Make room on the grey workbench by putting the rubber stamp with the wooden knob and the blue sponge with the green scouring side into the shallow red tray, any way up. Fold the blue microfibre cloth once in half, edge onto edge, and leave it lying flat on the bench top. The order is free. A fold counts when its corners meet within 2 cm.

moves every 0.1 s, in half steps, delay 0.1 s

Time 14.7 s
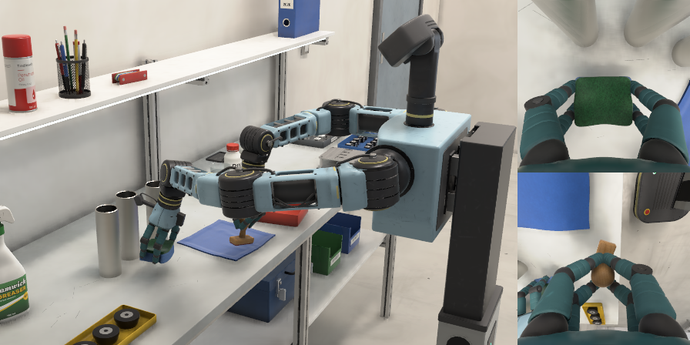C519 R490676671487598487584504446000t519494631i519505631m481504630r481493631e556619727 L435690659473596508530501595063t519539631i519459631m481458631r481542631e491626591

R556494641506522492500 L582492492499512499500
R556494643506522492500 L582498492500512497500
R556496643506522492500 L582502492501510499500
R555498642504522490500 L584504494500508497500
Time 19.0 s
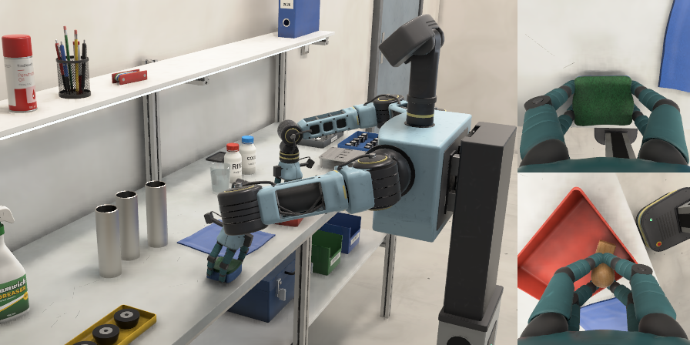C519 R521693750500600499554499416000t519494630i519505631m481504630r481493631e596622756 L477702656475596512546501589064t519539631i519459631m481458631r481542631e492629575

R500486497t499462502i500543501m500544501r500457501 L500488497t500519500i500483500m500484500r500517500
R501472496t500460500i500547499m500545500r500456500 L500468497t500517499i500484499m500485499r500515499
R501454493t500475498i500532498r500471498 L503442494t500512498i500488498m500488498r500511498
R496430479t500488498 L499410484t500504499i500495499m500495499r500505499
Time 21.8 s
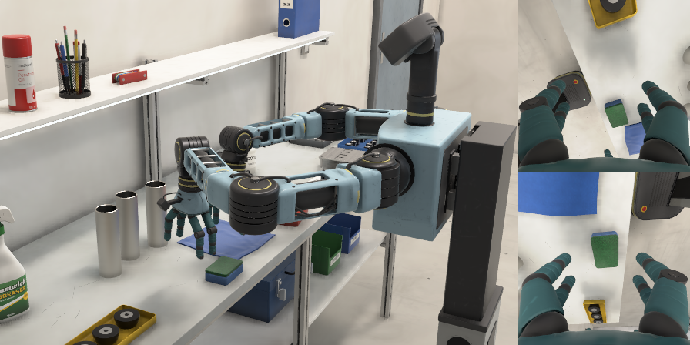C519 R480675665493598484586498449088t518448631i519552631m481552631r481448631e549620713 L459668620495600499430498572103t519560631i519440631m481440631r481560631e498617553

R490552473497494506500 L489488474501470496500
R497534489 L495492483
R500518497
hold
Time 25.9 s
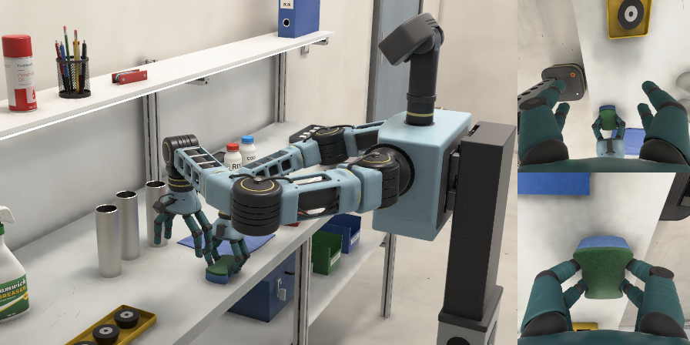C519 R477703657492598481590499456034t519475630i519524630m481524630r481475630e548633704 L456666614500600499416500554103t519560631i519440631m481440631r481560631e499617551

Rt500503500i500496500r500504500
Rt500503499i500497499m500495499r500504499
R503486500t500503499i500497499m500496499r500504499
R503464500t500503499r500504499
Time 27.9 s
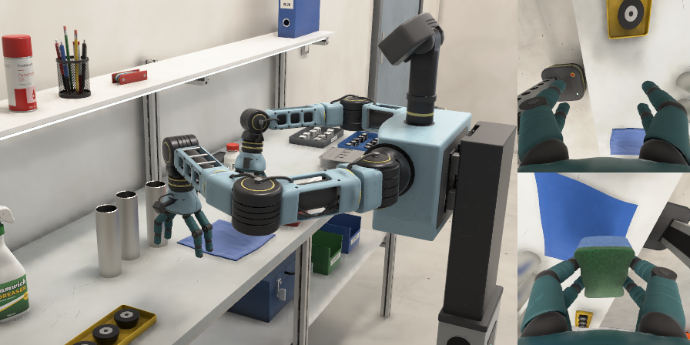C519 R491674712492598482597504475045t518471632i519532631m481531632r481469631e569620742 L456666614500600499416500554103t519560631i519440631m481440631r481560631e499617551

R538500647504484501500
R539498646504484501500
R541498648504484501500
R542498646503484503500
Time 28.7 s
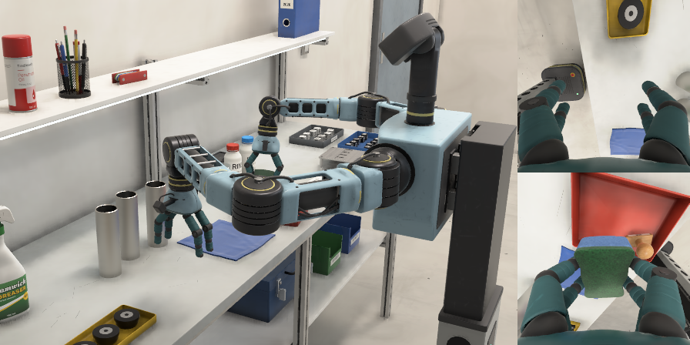C519 R501675753492598483599506490045t518471632i519532631m481531632r481469631e583620751 L456665614500600499416500554103t519560631i519440631m481440631r481560631e499617551

R516526554
hold
hold
hold
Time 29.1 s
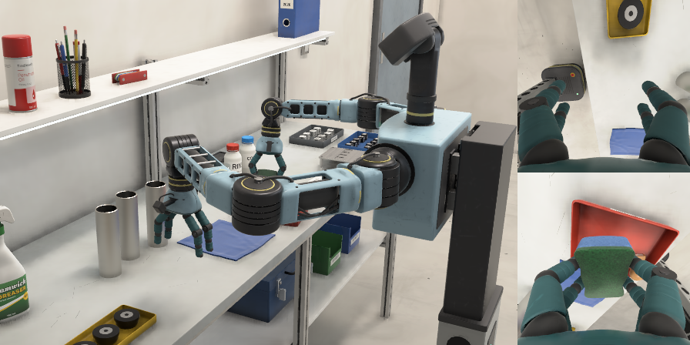C519 R504679764492598484600507495045t518471632i519532631m481531632r481469631e583622751 L456665615500600499416500554103t519560631i519440631m481440631r481560631e499617551

R503500500
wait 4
R501498496
hold
hold
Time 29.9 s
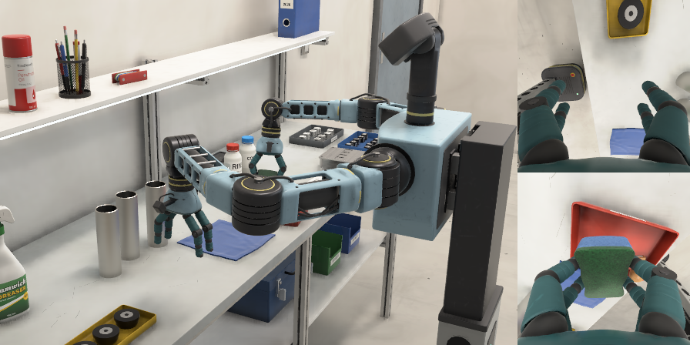C519 R504679764492599485600507495045t518471632i519532631m481531632r481469631e583622751 L456665614500600499416500554103t519560631i519440631m481440631r481560631e499617551

hold
hold
R503522500
R503548500
R503572500
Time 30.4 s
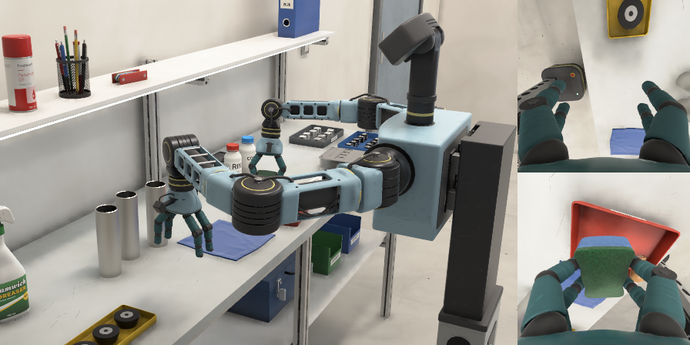C519 R504680764492599485600507495045t518471632i519532631m481531632r481469631e583622751 L456665614500600499416500554103t519560631i519440631m481440631r481560631e499617551

R503584500
R503582500
R504574499500498500500
R504562499
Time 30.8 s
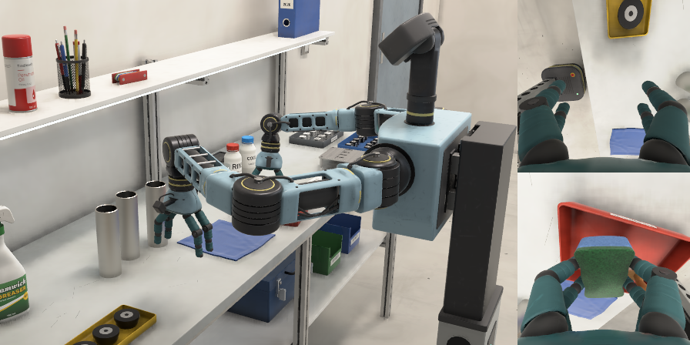C519 R504692764493598484600507495045t518471632i519532631m481531632r481469631e582627749 L456665614500600499416500554103t519560631i519440631m481440631r481560631e499617551

R506548500
R504532499
hold
hold
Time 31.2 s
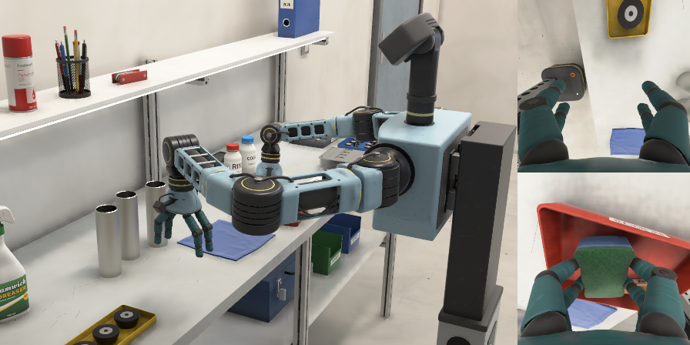C519 R504700764493598484600507496045t518471632i519532631m481531632r481469631e581630748 L456665614500600499416500554103t519560631i519440631m481440631r481560631e499617551

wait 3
Rt500502500i500496500m500495499r500504500
Rt500496500i500501500m500501499r500498500
Rt500490500i500508500m500508500r500492500
Rt500489499i500509499m500509499r500491499
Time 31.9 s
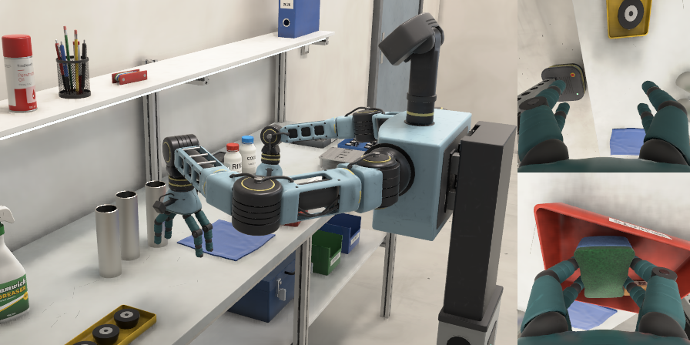C519 R505700764493598484600507496048t518469632i519533632m481533632r481467632e581630748 L456665614500600499416500554103t519560631i519440631m481440631r481560631e499617551

Rt500491499i500508499m500508499r500492499
hold
Rt500499500i500501500m500502500r500498500
hold
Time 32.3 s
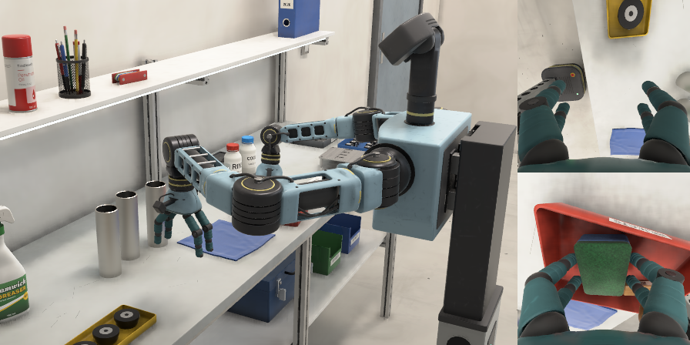C519 R505700764493598484600507496069t518457631i519542631m481542631r481458631e581630748 L456665614500600499416500554103t519560631i519440631m481440631r481560631e499617551

R503488500m500499500r500501500
R504468499t500501500
R503438500
R503410500
R503396500
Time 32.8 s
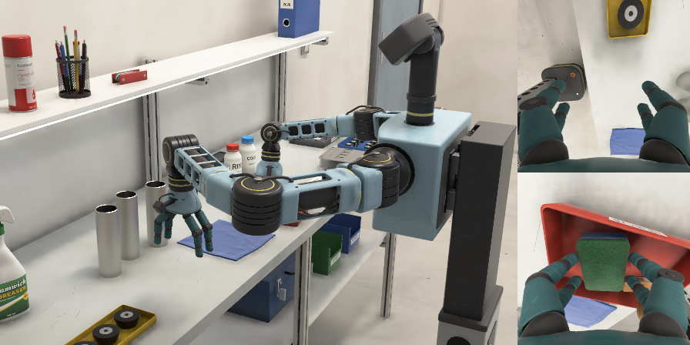C519 R505697764493599484600507495067t518458631i519542631m481542631r481458631e581629749 L456666614500600499416500554103t519560631i519440631m481440631r481560631e499617551

R503400500
R504420499
R501450499
hold
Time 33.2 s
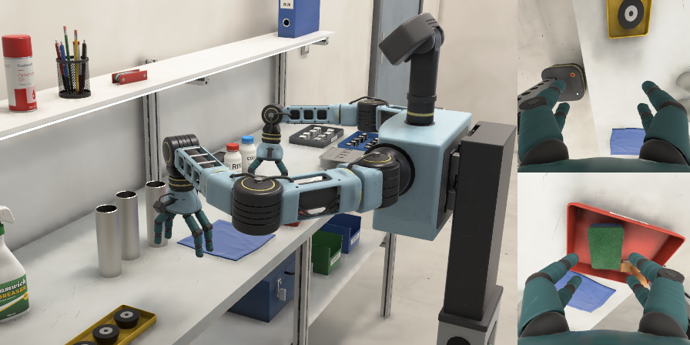C519 R505682764492599485600507496067t518458631i519542631m481542631r481458631e583623751 L456665614500600499416500554103t519560631i519440631m481440631r481560631e499617551

hold
hold
R504498499
R504498499
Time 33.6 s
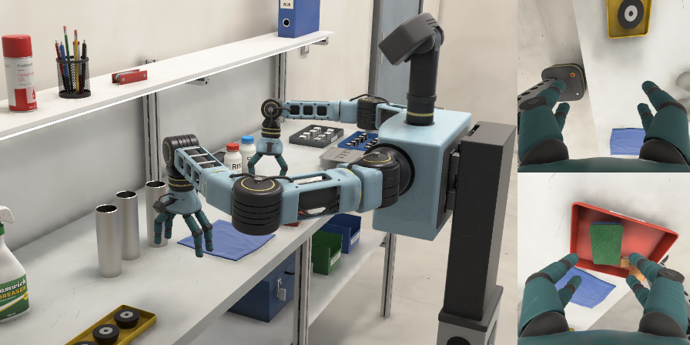C519 R504679764493598484600507496067t518458631i519542631m481542631r481458631e583622751 L456666614500600499416500554103t519560631i519440631m481440631r481560631e499617551

hold
R503498492500502500500t500512500i500488500m500488500r500513500 L507500510t500487500i500512500m500512500r500488500
R500496477501506499500 L515502530
R499496456503512497500t500512500i500488500m500488500r500512500e506492503 L525506560t500487500i500512500m500512500r500488500e477496539
R498494432504518496500t500512500i500488500m500488500r500512500 L537510590t500487500i500512500m500512500r500489500
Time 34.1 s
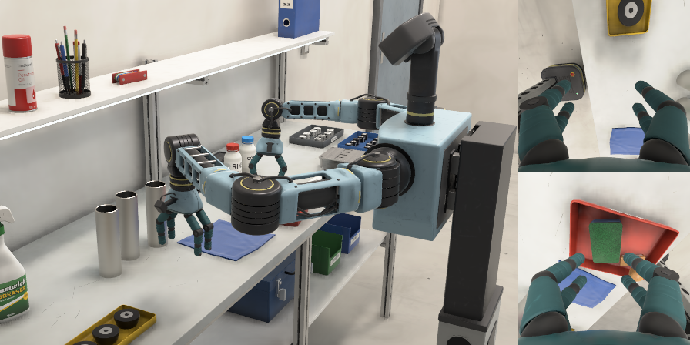C519 R505679763493599485600506494048t518468631i519533631m481533631r481468631e583622751 L457666617500600499416500554083t519549631i519449631m481449631r481551631e498617552

R498494412504522496500t500502500i500497500m500497500r500503500 L545514612t500487500i500512500m500512500r500488500
R500492400506526494500t500506499i500490498m500491498r500510498 L551516626t500488500i500512500m500512500r500488500
R500490394506528494500t500504500i500495500m500495500r500505500 L554518632501500499500t500488500i500512500m500512500r500488500
R500492391506528494500t500506499i500492499m500493499r500507499 L555520634t500488500i500512500m500512500r500488500
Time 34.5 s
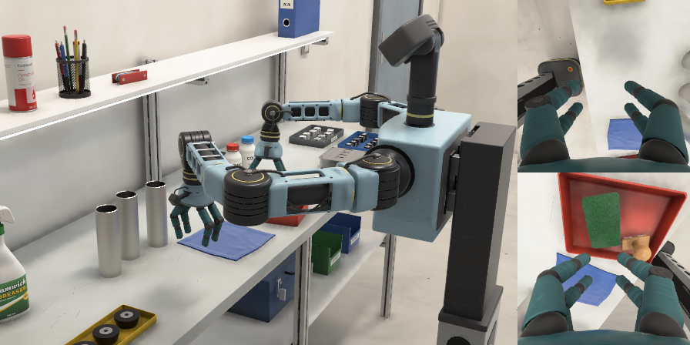C519 R504678750493599489598505483032t518476631i519524631m481524630r481477630e585621752 L463668633500600499416501554056t519534631i519462631m481462631r481538631e494617561

R500494394506530494500t500502501i500499501m500498501r500501501 L554520632501502499500t500489500i500512500m500512500r500488500
R500494402507530493500t500504499i500494499m500494499r500505499 L551520632t500495500i500512500m500512500r500488500
R498496412507532493500t500499501i500501501m500501501r500499501 L551520632t500496500i500505500m500505500r500494500
R498502421506532492500t500499500i500501500 L552522634i500505500m500505500r500495500
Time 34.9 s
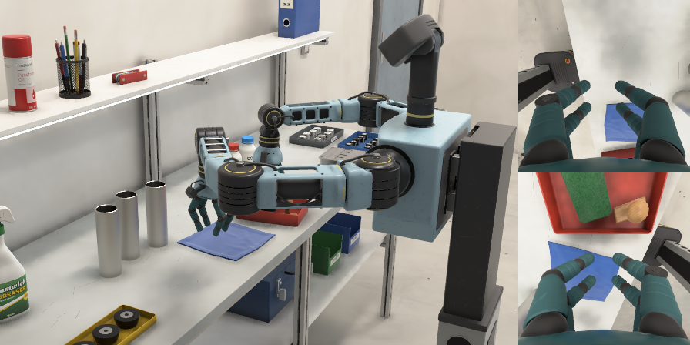C519 R503677735495600494595503468022t518481631i519519631m481519630r481481630e583620751 L471671653501600499416502555031t519523631i519476631m481475631r481525631e490618578

R499514425506530492500 L554528632t500496499i500505498m500505498r500495498
R502534425504528493500m500501500 L552540631t500499500i500501500m500501500r500499500
R502548431506524494500 L547556616i500501500m500501500r500499500
R501556443504520496500 L539572594
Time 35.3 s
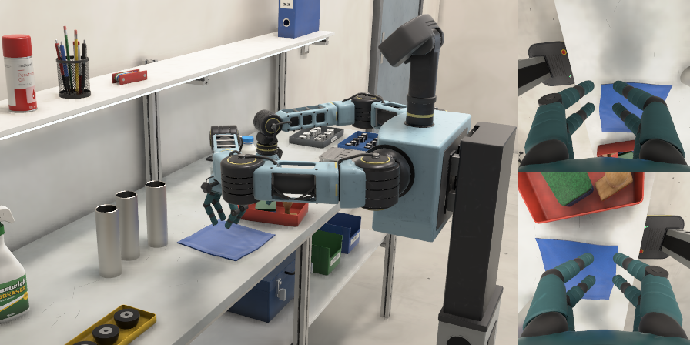C519 R503680724499600497588500453026t518479631i519521631m481521631r481480631e578620748 L478676674501600498417502555025t519520631i519479631m481479631r481521631e491620596

R500554458503516497500 L529576567
R500548472503512497500 L518570541503502503500
R500532483 L511552523
R500518489 L507532510
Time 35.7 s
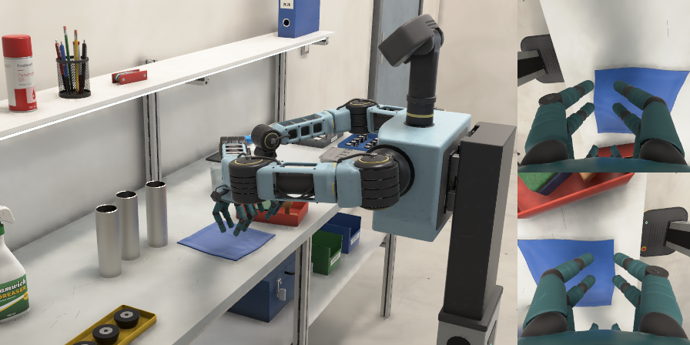C519 R503688718500600499584499445026t518479631i519521631m481521631r481479631e574623746 L483687685501600499417502555025t519521631i519479631m481479631r481521631e495625609

hold
hold
hold
hold
hold
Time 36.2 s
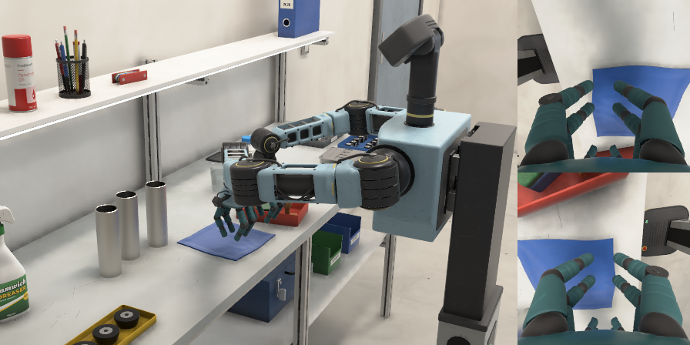C519 R503690717501600500583499445026t518479631i519521631m481521631r481479631e574624745 L483690686500600499417501556025t519521631i519479631m481479631r481521631e496627610

hold
L500498494
L499498493
hold
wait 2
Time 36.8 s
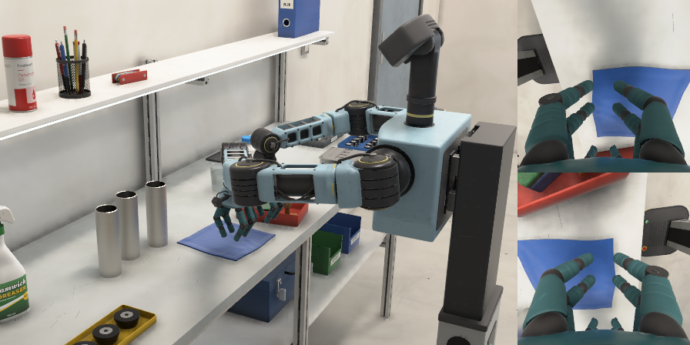C519 R503690717501600500583499445026t518479631i519521631m481521631r481479631e574624745 L483690685500600499417500556025t519521631i519479631m481479631r481521631e496627610

hold
R503508500 L501508499
R503524503 L501526499500498500500
R501544507500498500500 L503546500500496500500
R501562507 L503562500
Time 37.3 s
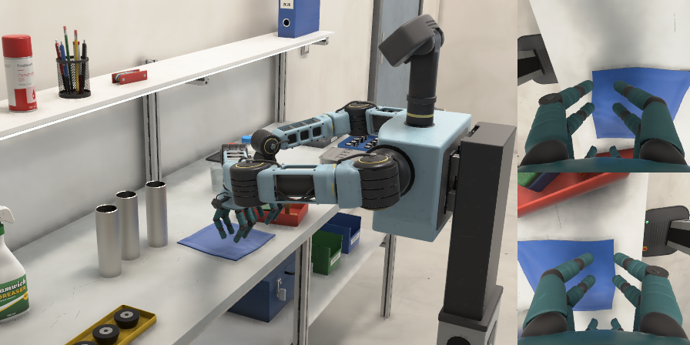C519 R503691717501600500583499445026t518479631i519521631m481521631r481479631e574625745 L483691685500600499417500556025t519521631i519479631m481479631r481521631e496627610

R500568506500496500500 L503566503500496500500
R500562503 L503562500
R503548500 L501548499
R503532500501500501500 L503532497
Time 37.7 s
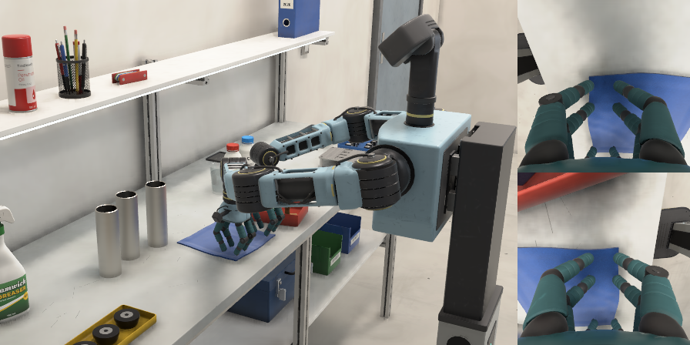C519 R503702718501600500584499446026t518479631i519521631m481521631r481479631e573629744 L483701686500600499416501554025t519521631i519479631m481479631r481521631e497632612

R503518497 L503518497
R501510499 L501510499
R501510499
R501508499 Lt500501500
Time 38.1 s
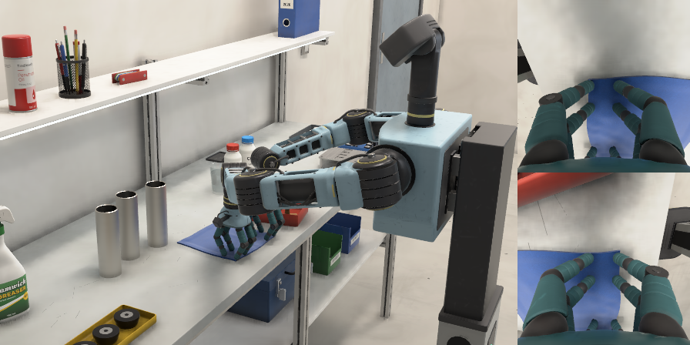C519 R503704718500600500584500446025t518479631i519520631m481520631r481479631e573630743 L483704686500600499416500554025t519521631i519479631m481479631r481521631e498633612

R501506499i500501501m500501501 L500506497
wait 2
Ri500502501m500502501
Lt500501501
Rr500499500 L501506499i500499501
hold
Rt500505500i500496500m500496500r500505500 Lt500495500i500504500m500504500r500495500
R501504499i500495500m500495500r500504500 Li500505500
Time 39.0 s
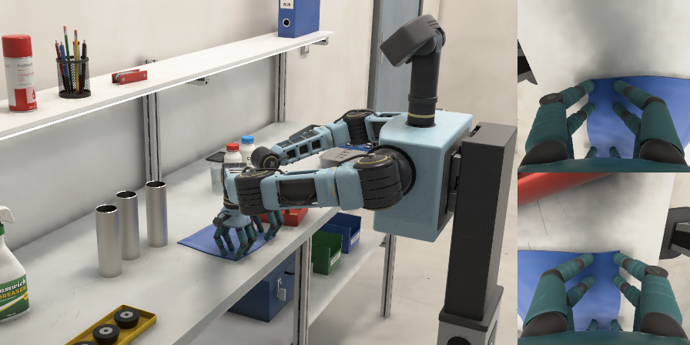C519 R503704718500600500584500446025t518479631i519520631m481520631r481479631e573630743 L483704686500600499416500554025t519521631i519480631m481479631r481521631e498634612

Rr500504500 L501504499t500495500i500505500m500504500
Rt500505500i500495500m500495500r500505500 L500504497t500495500i500505500m500504500r500495500
Ri500495500m500496500 Lt500495500i500505500m500504500
Rt500505500m500496500r500504500 L500504497t500495500i500505500m500504500r500496500
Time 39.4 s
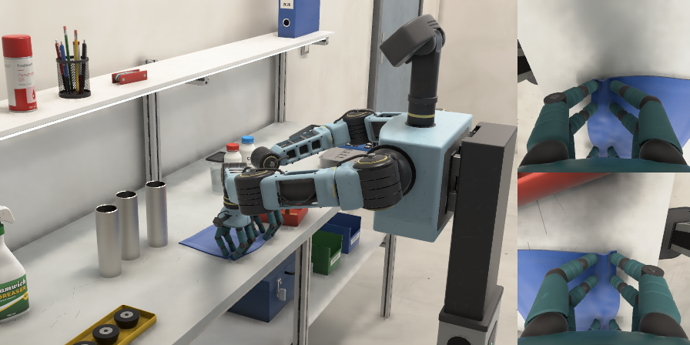C519 R503704718500600500584500446014t518485631i519515631m481515631r481484631e573630743 L483704686500600499416500554013t519515631i519485631m481484631r481516631e498634612

Rt500505500i500496500m500496500r500504500 Lt500495500i500505500m500504500r500496500
Rt500505500i500496500m500496500r500504500 Lt500495500i500505500m500504500r500496500
Rt500505500i500496500m500496500r500504500 Lt500495500i500505500m500504500r500496500
Rt500505500i500496500m500495500r500505500 Lt500495500i500505500m500499500r500495500
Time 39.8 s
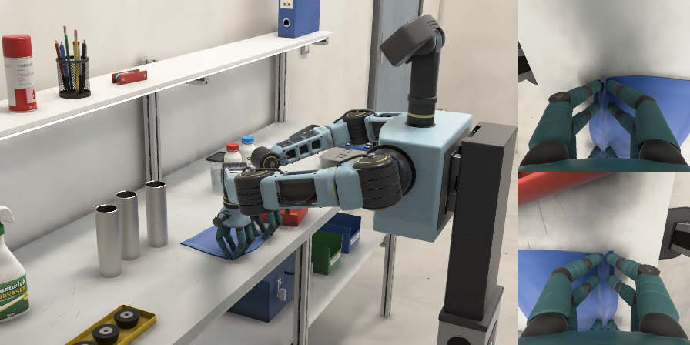C519 R503704718500600500584500446004t518490631i519511631m481512631r481487631e573630743 L483704686500600499416500554004t519509631i519490631m481487631r481512631e498634612

Rt500505500i500496500m500495500r500506500 Lt500496500i500506500r500495500
R501504499t500506500i500495500m500499500 Lt500499499i500502499r500494500
Rt500501499i500494499r500502499 Lr500494500
Rt500506497i500493497m500492497r500509496 Lr500493499
